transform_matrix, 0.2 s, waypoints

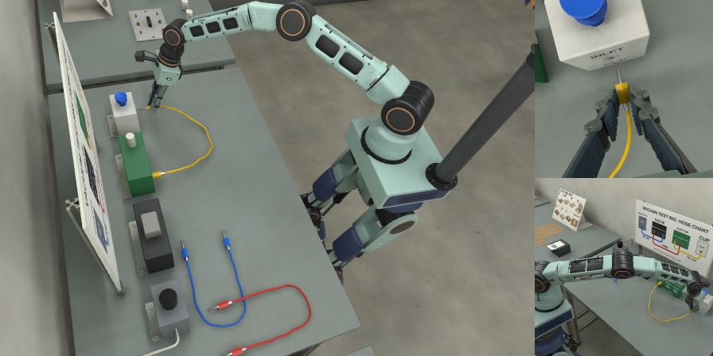R 664 -382 68, 34 4 -94, 11 -99 0, 16. Camera 641 589 1061, -24 -52 -82, -96 24 13
matrix: 0.934 0.105 0.342 0.664 0.097 -0.994 0.040 -0.382 0.344 -0.004 -0.939 0.068; gripper: 0.016

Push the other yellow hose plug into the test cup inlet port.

matrix: 0.934 0.106 0.342 0.667 0.098 -0.994 0.040 -0.378 0.344 -0.004 -0.939 0.066; gripper: 0.000
